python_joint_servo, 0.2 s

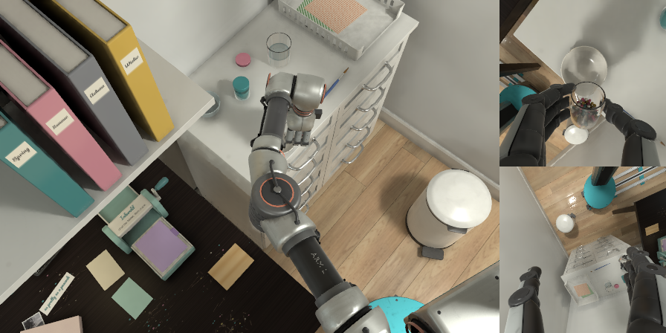R joints -12 147 40 81 -35 108 118, 407 -263 623, 0 0 -100, 0 100 0, 126, tips 0 -75 145, 23 74 147, 0 74 147, -23 74 147. L joints 86 8 -101 46 -91 77 9, 699 72 89, 10 7 -99, 86 -50 5, 41, tips 0 36 145, 23 -19 147, 0 -23 147, -23 -24 146. Torso joints 759. Base. Camera 159 428 1293, 38 -14 -91, -47 -88 -6
right.servo_j([-0.209, 2.560, 0.707, 1.415, -0.610, 1.892, 2.066])
right.gripper.move(0.126)
right.move_thumb(0.000, -0.075, 0.145)
right.move_index(0.023, 0.074, 0.147)
right.move_middle(0.000, 0.074, 0.147)
right.move_ring(-0.023, 0.074, 0.147)
left.servo_j([1.508, 0.140, -1.768, 0.811, -1.593, 1.343, 0.165])
left.gripper.move(0.041)
left.move_thumb(0.000, 0.036, 0.145)
left.move_index(0.023, -0.019, 0.147)
left.move_middle(0.000, -0.023, 0.147)
left.move_ring(-0.023, -0.024, 0.146)
torso.move(0.759)
base.move(0.000, 0.000, 0.000)

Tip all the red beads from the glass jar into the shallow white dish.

left.servo_j([1.457, 0.168, -1.699, 0.741, -1.505, 1.330, 0.100])
left.gripper.move(0.027)
left.move_thumb(0.000, 0.022, 0.142)
left.move_index(0.023, -0.013, 0.145)
left.move_middle(0.000, -0.016, 0.145)
left.move_ring(-0.023, -0.018, 0.145)
